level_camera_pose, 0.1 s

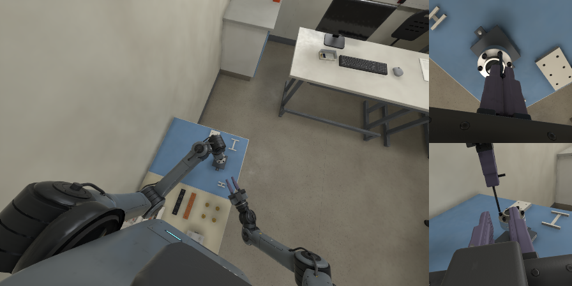R 88 833 68, -41 0 91, 91 0 41, 24. L 9 821 208, 0 100 0, -38 0 92, 4. Base. Camera 1014, 0 94 33, 100 0 0
R522708267459500591591500541024 L502705302500600500462500592004 B500500500

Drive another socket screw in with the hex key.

L502705302500600500425500566000
